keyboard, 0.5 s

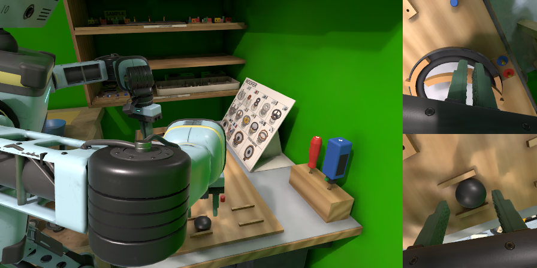R -11 445 483, 0 100 1, 100 0 4, 57. L -197 350 745, 0 100 0, -86 0 52, 9. Base. Camera 505, -1 42 91, 100 3 0

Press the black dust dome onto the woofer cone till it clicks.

R> d1 f3 s2 L> a4 f16 s15 e1 x9
